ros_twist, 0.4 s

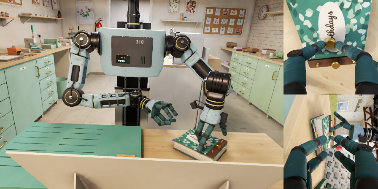R 303 188 69, 68 72 -12, 7 10 99, 13, tips 18 -14 131, 19 15 131, -19 15 131, -19 -14 131. L 451 301 58, 0 0 -100, -64 76 0, 17, tips 18 16 131, 19 -18 131, -19 -86 120, -19 86 120. Base. Camera 1062 40 441, -94 2 -33, 0 100 4

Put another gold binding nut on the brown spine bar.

right_twist: {linear: {x: 0.000, y: 0.000, z: 0.000}, angular: {x: 0.00, y: 0.00, z: 0.00}}
right_gripper: {position: 0.013}
right_thumb: {thumb_x: 0.000, thumb_y: 0.000, thumb_z: 0.000}
right_index: {index_x: 0.000, index_y: 0.000, index_z: 0.000}
right_middle: {middle_x: 0.000, middle_y: 0.000, middle_z: 0.000}
right_ring: {ring_x: 0.000, ring_y: 0.000, ring_z: 0.000}
left_twist: {linear: {x: -0.012, y: 0.023, z: 0.024}, angular: {x: 0.00, y: 0.00, z: 0.00}}
left_gripper: {position: 0.014}
left_thumb: {thumb_x: 0.000, thumb_y: 0.000, thumb_z: 0.000}
left_index: {index_x: 0.000, index_y: 0.000, index_z: 0.000}
left_middle: {middle_x: 0.000, middle_y: 0.000, middle_z: 0.000}
left_ring: {ring_x: 0.000, ring_y: 0.000, ring_z: 0.000}
cmd_vel: {linear: {x: 0.000, y: 0.000}, angular: {z: 0.000}}
